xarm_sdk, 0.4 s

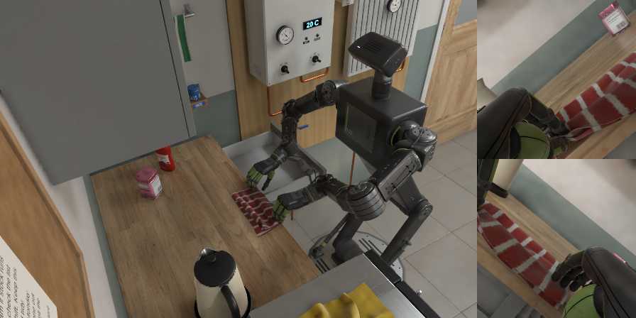R 456 -165 915, 53 12 -84, 82 18 54, 50, tips 15 14 124, 21 79 125, 4 79 126, -13 80 122, -27 82 109. L 474 24 935, 52 -10 -85, -83 17 -53, 0, tips 16 -40 125, 24 -52 126, 3 -53 126, -12 -47 122, -28 -49 110. Base. Camera 936 880 2002, -28 -73 -62, -90 43 -9
right.set_servo_cartesian([456.1, -165.4, 914.8, 147.2, -0.2, 102.6])
right.set_gripper_position(440)
right.move_thumb(14.6, 14.3, 124.5)
right.move_index(21.1, 79.1, 125.3)
right.move_middle(3.7, 79.0, 125.7)
right.move_ring(-12.6, 80.3, 121.6)
right.move_little(-27.1, 81.8, 109.4)
left.set_servo_cartesian([474.2, 24.0, 934.9, -148.2, 0.4, -101.2])
left.set_gripper_position(0)
left.move_thumb(15.6, -40.2, 125.3)
left.move_index(24.1, -52.1, 126.2)
left.move_middle(3.2, -53.3, 126.2)
left.move_ring(-12.4, -47.4, 121.8)
left.move_little(-27.8, -48.9, 109.7)
base.move(0.0, 0.0, 0.0)

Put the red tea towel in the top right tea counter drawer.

right.set_servo_cartesian([452.1, -164.9, 911.2, 147.2, -0.3, 102.6])
right.set_gripper_position(442)
right.move_thumb(14.5, 14.3, 124.4)
right.move_index(21.1, 79.0, 125.3)
right.move_middle(3.6, 78.5, 124.9)
right.move_ring(-12.7, 80.1, 121.6)
right.move_little(-27.2, 81.8, 109.4)
left.set_servo_cartesian([474.4, 24.0, 934.7, -148.3, 0.4, -101.2])
left.move_thumb(18.3, -72.0, 110.2)
left.move_index(19.5, -36.2, 118.9)
left.move_middle(4.7, -44.0, 121.3)
left.move_ring(-12.4, -48.0, 121.7)
left.move_little(-27.7, -49.3, 109.6)
base.move(0.1, 0.0, 0.0)
